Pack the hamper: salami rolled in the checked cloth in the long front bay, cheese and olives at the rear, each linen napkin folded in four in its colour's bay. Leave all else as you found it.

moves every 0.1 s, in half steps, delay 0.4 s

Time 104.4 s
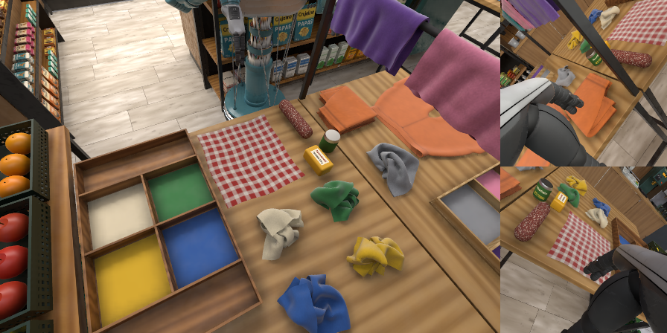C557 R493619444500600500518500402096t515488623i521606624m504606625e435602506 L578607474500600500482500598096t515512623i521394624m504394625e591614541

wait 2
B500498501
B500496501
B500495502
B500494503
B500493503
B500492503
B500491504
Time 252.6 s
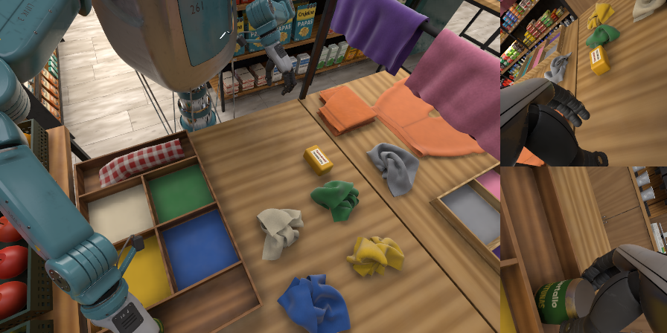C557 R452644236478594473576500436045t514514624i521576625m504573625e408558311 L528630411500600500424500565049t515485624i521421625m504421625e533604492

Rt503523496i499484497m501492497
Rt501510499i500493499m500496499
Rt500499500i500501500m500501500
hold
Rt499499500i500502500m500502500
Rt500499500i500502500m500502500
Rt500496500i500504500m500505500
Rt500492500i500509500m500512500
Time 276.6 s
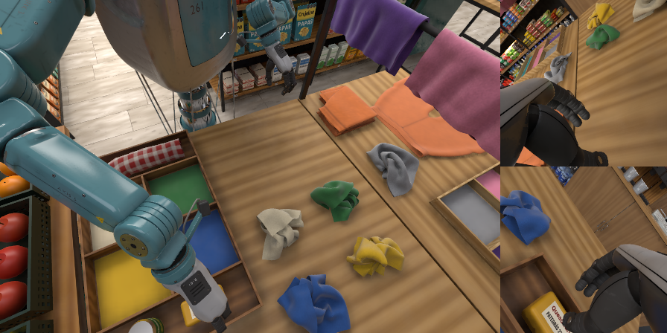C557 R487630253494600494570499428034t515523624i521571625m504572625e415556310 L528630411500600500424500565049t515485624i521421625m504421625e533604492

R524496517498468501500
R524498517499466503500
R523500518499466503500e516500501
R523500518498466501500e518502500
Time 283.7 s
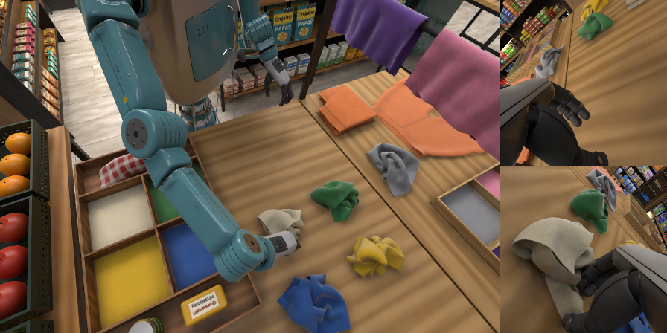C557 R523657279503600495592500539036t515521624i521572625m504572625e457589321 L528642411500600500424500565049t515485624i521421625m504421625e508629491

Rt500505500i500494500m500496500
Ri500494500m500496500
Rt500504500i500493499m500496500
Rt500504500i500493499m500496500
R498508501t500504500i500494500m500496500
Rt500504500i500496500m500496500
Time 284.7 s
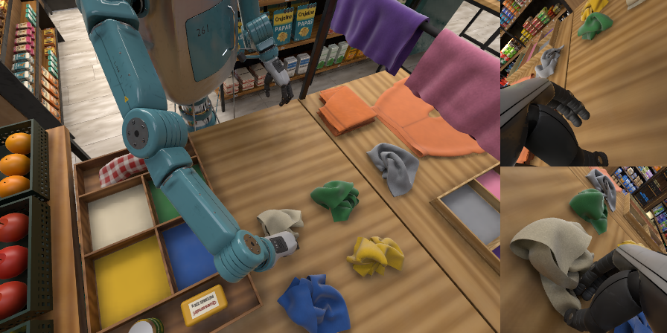C557 R523657279503600495592500539019t515528624i521561625m505564625e457589321 L528642411500600500424500565049t515485624i521421625m504421625e508629491

Rt500505500i500495500m500495500
Rt500505500i500495500m500495500
Rt500506500i500494500m500495500
R496510500t500506500i500494499m500495500
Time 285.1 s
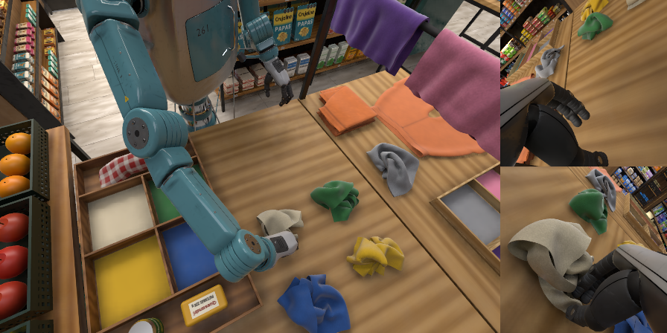C557 R523657279503600495592500539009t515533625i521557625m505559625e457589321 L528642411500600500424500565049t515485624i521421625m504421625e508629491

Rt500508499i500499499m500495500
Rt500503499m500494499
R497510499501500502500t500507498i499494498m500497498
Rt501512496i499492497m500497497
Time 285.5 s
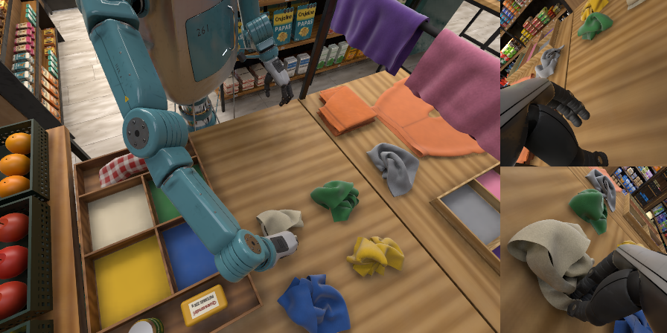C557 R523656279503600495592500539001t515537625i521552626m505553626e457589321 L528642411500600500424500565049t515485624i521421625m504421625e508629491

Rt501516495i499490496m500496497
Rt502519494i499488496m500494498
R496508502t503525490i498485493m500492496
Rt503527490i498484493
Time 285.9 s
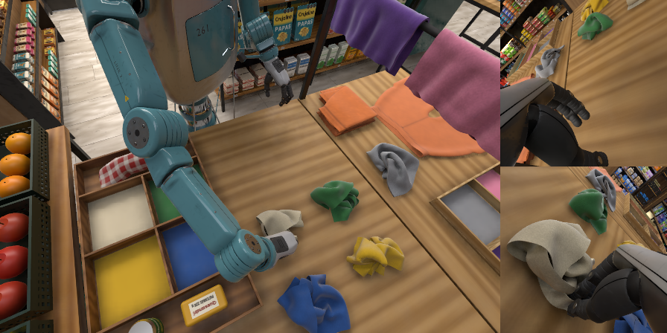C557 R523656279502600495592500539000t515537626i521551626m504551626e458589321 L528642411500600500424500565049t515485624i521421625m504421625e508629491

R498506501m501492495
Rt505525490i496487494
Ri498486493
Rm501491496
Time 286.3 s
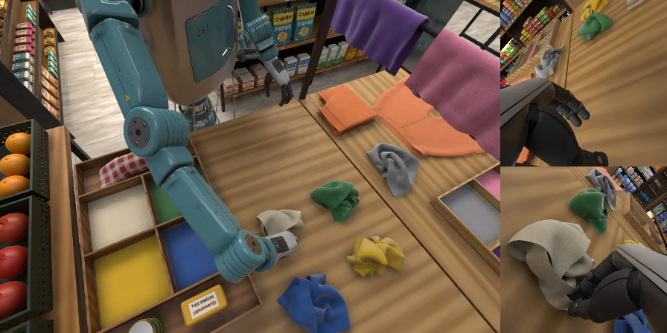C557 R523657279502600495592500539000t513539625i523547625m503551626e457589321 L528642411500600500424500565049t515485624i521421625m504421625e508629491

hold
Ri497486494
hold
hold
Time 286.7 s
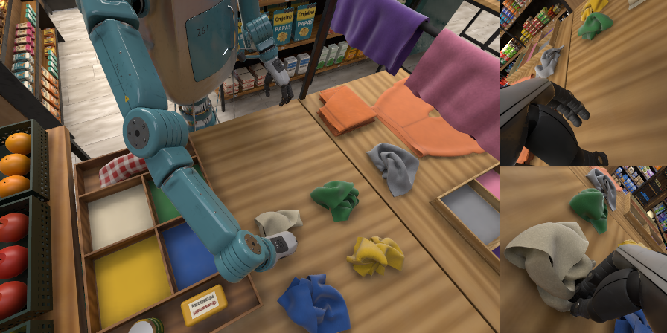C557 R523657279502600495592500539000t512540625i522548625m504552626e458589321 L528642411500600500424500565049t515485624i521421625m504421625e508629491

R500494500
R498486501
R496476502
R496468505
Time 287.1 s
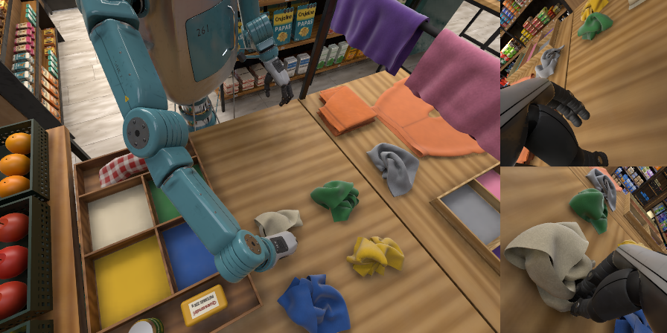C557 R523657279502600495592500539000t511540625i521548625m504552626e458589321 L528642411500600500424500565049t515485624i521421625m504421625e508629491

R495464507502502499500
R494462505501506497500
R492462506501508497500
R491464509501508497500
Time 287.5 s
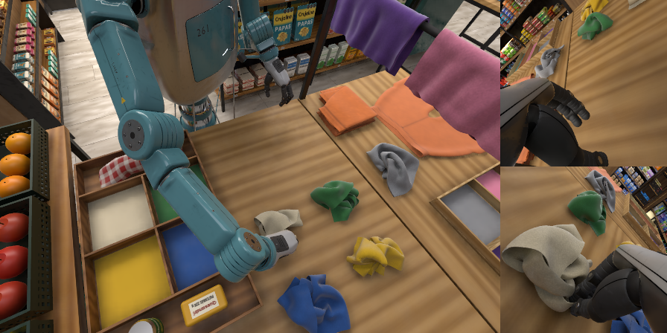C557 R523653279502600495592500539000t511540625i521548625m504552626e453590319 L528642411500600500424500565049t515485624i521421625m504421625e508629491

R490464512501508497500
R490464512503508496500
R488464511503510496500
R488466511501510497500
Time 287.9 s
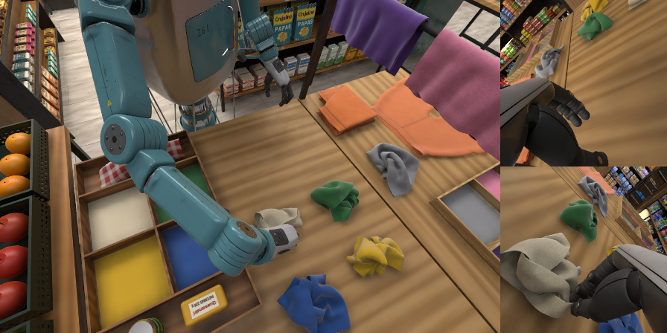C557 R521646280503600495594499535000t511540625i521548625m504552626e446592318 L528642411500600500424500565049t515485624i521421625m504421625e508629491

R487468514501508497500
R487466514503508496500
R489466513503510496500
R490468514504512498500
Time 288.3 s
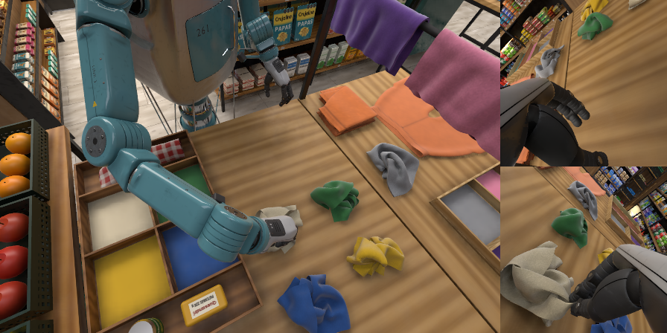C557 R519638283505600496596497529000t511540625i521548625m504552626e437592316 L528642411500600500424500565049t515485624i521421625m504421625e508629491

R488468515503514496500
R486468516503514496500
R486468516504512495500
R488468515504514495500
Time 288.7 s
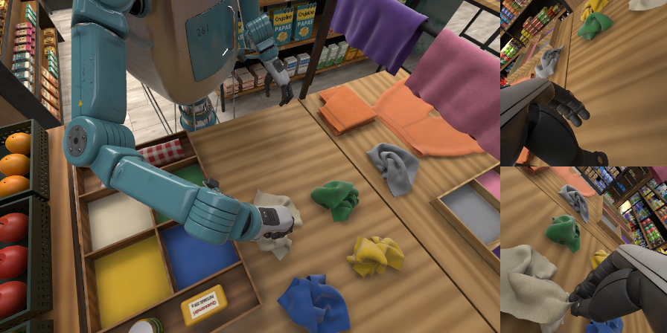C557 R516629286507600496598494521000t511540625i521548625m504552626e429592315 L528642411500600500424500565049t515485624i521421625m504421625e508629491

R487470518504514495500
R485470519504514495500e464484496
R483470520503514496500
R485472519503512496500
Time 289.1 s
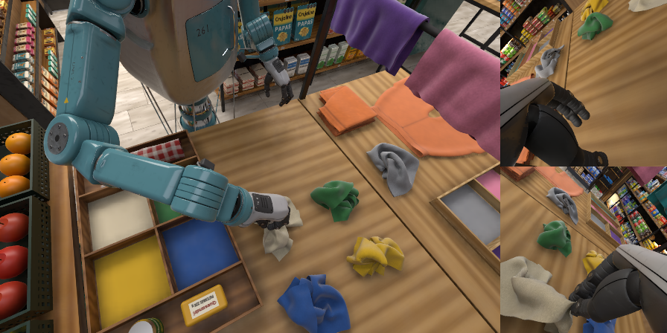C557 R514622290509600498599491511000t511540625i521548625m504552626e421590315 L528642411500600500424500565049t515485624i521421625m504421625e508629491

R489476517503510496500
R493484513504508498500
R497492506502504499500
hold
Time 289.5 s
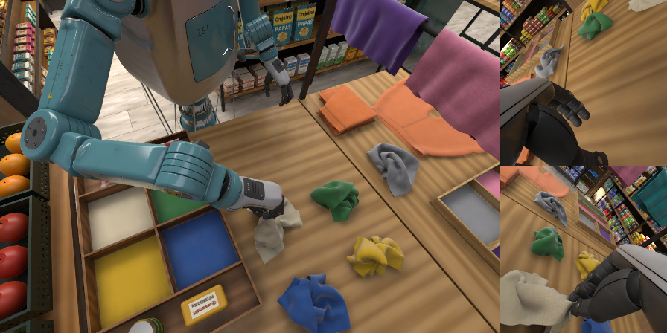C557 R511617293512599498599488501000t511540625i521548625m504552626e416588314 L528642411500600500424500565049t515485624i521421625m504421625e508629491

hold
hold
hold
hold
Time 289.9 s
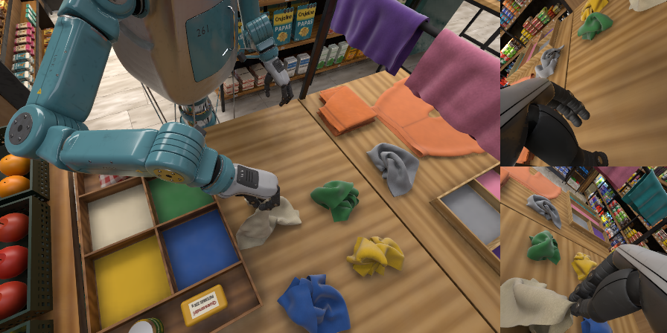C557 R509613296514599499599486495000t511540625i521548625m504552626e412586314 L528642411500600500424500565049t515485624i521421625m504421625e508629491

hold
hold
hold
R498498501 L500498500
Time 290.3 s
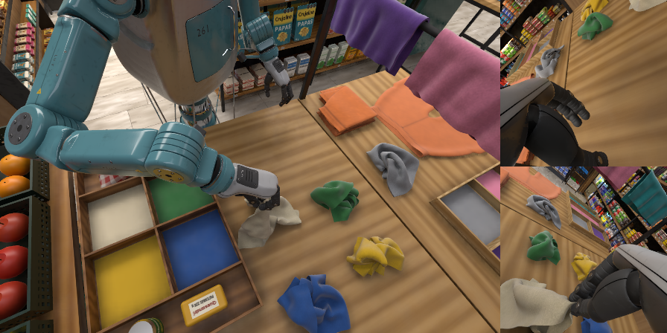C557 R509613296514599499599486495000t511540625i521548625m504552626e412586314 L528642411500600500424500565049t515485624i521421625m504421625e508629491

R497488499e498490501 L500490500499500498500e481494499
R497472499e499476503 L500474500e461480495
R500456500499500498500e501464506 L498458501e454468490
R500448500e503458505 L498448501e459462485
R500450500e503458505 L500450500e466460486
R500456500e503460505 L500456500e472460490
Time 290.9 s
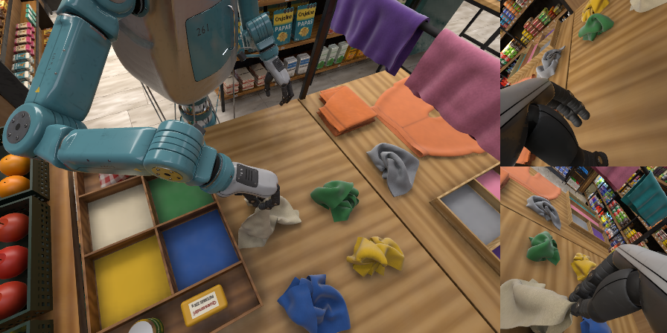C557 R509610296514599499599486495000t511540625i521548625m504552626e412583314 L528639410501600500424501565049t515485624i521421625m504421625e504627490

R500460500e503464505 L500460500e473460492
R500462500e505464506 L500460500e470460491
R500470500e504466507 L502466499e468460494
R502484499e504474507 L500484500e468468499
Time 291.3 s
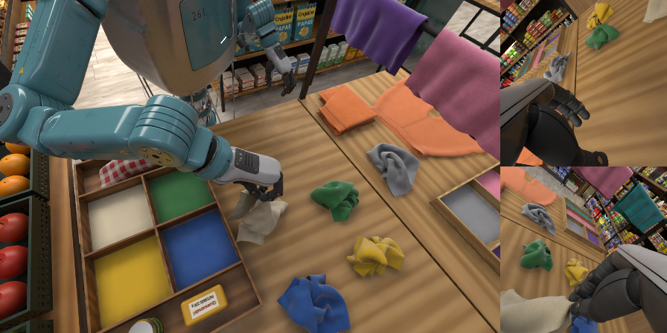C557 R509599296514599499599486495000t511540625i521548625m504552626e412574315 L528629411500600500424500565049t515485624i521421625m504421625e497619487

Le478484498
hold
L502498499500500500500
hold
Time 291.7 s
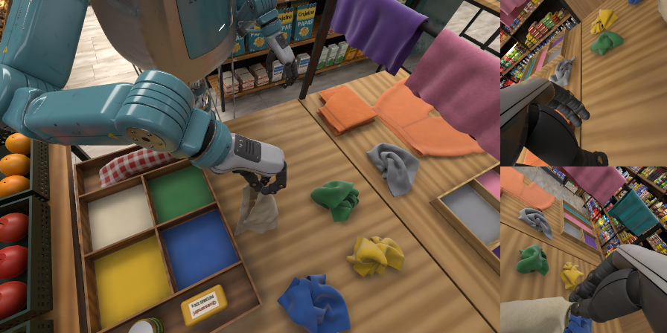C557 R509593296514599499599486495000t511540625i521548625m504552626e413568317 L528622411501600500424501565049t515485624i521421625m504421625e490611486

hold
R500500500501500502500
R500500500 L500500500
hold
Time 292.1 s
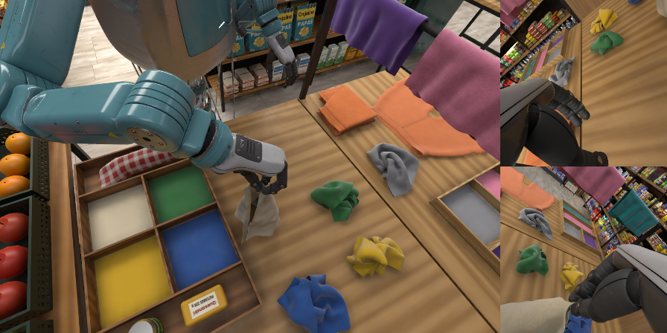C557 R509593296514599499599486495000t511540625i521548625m504552626e413568317 L528622411500600500424500565049t515485624i521421625m504421625e489611486

R499496507499504498500
R498490514499508498500
R498484526500514496500
R499478537499520494500
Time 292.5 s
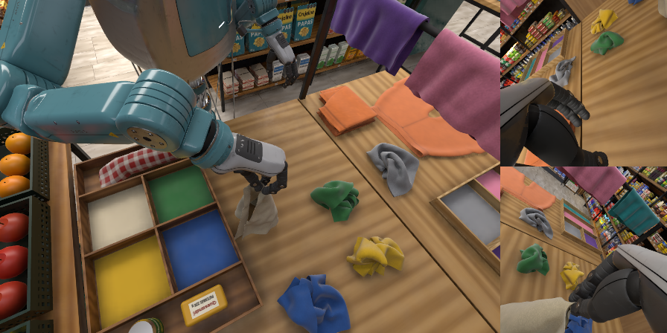C557 R509593296513599499599487495000t511540625i521548625m504552626e413567317 L528622411500600500424500565049t515485624i521421625m504421625e489611486

R499476546499524494500
R500474547499524494500
R499476546499522494500
R498474544499522494500
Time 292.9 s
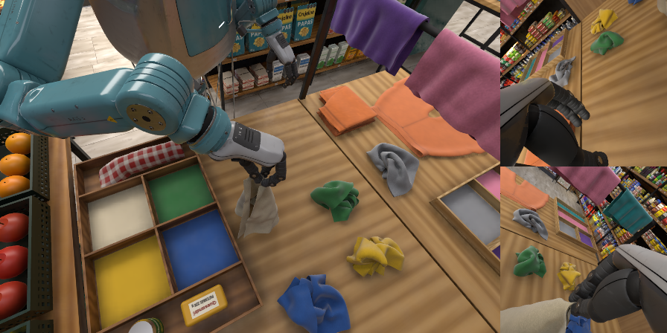C557 R509590301516599497598483485000t511540625i521548625m504552626e410567317 L528622411500600500424500565049t515485624i521421625m504421625e489611486

R498478539499520494500
R500484530500516496500
R500492518501510497500
hold
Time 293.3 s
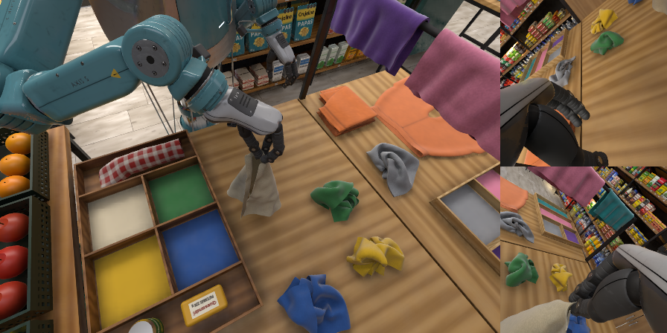C557 R509584311520598493593479469000t511540625i521548625m504551626e409568318 L528622411500600500424500565049t515485624i521421625m504421625e489611486

hold
R500500500
hold
hold
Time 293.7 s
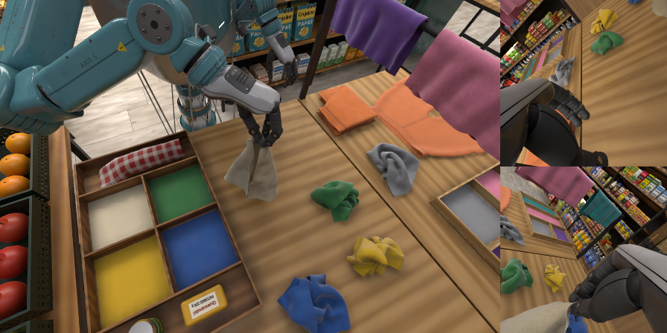C557 R509582315522597491589476461000t511540625i521548625m504551626e410570319 L528622411500600500424500565049t515485624i521421625m504421625e489611486

hold
hold
hold
hold
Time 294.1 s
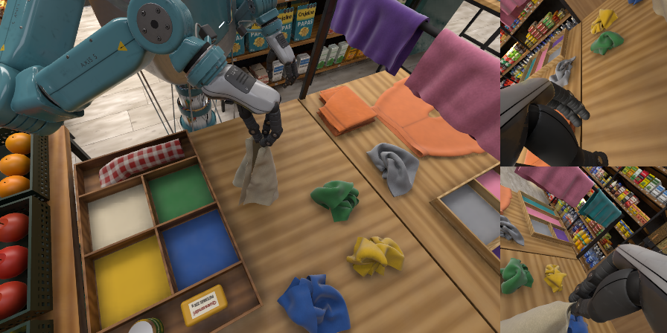C557 R509582315522597491589476462000t511540625i521548625m504551626e410570319 L528622411500600500424500565049t515485624i521421625m504421625e489611486

hold
hold
hold
hold
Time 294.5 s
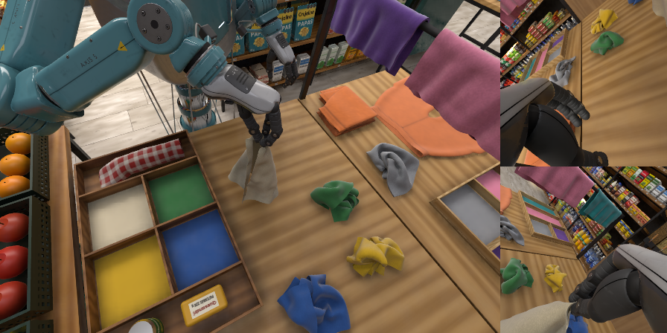C557 R509582315522597491589476462000t511540625i521548625m504551626e410570319 L528622411500600500424500565049t515485624i521421625m504421625e489611486

hold
hold
hold
hold
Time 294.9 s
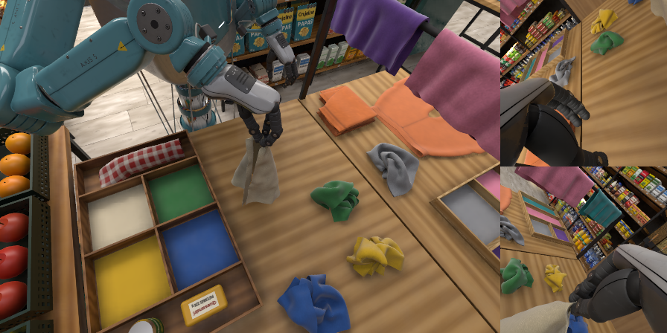C557 R509582315522597491589476462000t511540625i521548625m504551626e410570319 L528622411500600500424500565049t515485624i521421625m504421625e489611486

hold
hold
hold
hold
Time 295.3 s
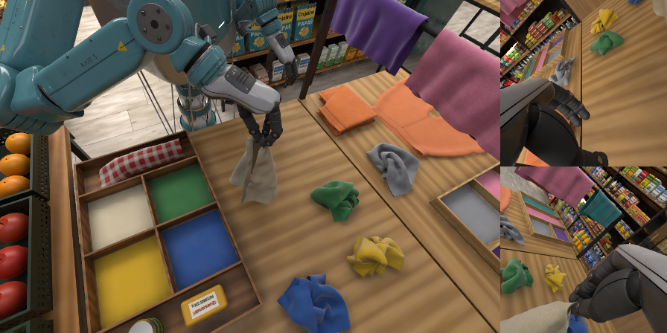C557 R509582315522597491589476462000t511540625i521548625m504551626e410570319 L528622411500600500424500565049t515485624i521421625m504421625e489611486

hold
hold
hold
hold
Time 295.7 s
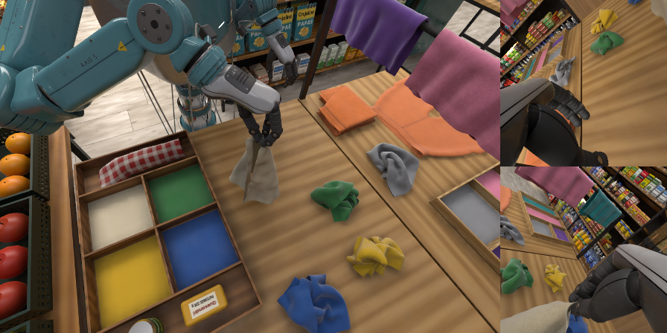C557 R509582315522597491589476462000t511540625i521548625m504551626e410570319 L528622411500600500424500565049t515485624i521421625m504421625e489611486

hold
hold
hold
hold
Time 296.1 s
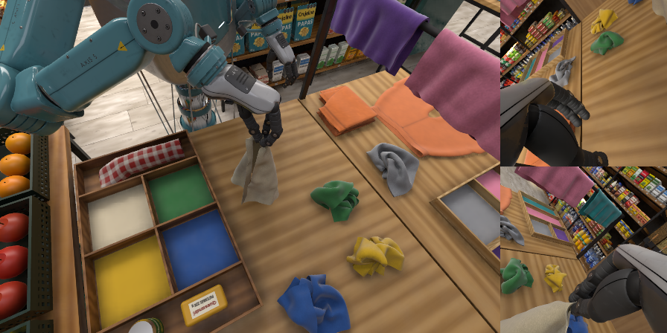C557 R509582315522597491589476462000t511540625i521548625m504551626e410570319 L528622411500600500424500565049t515485624i521421625m504421625e489611486

hold
hold
hold
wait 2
R503500501
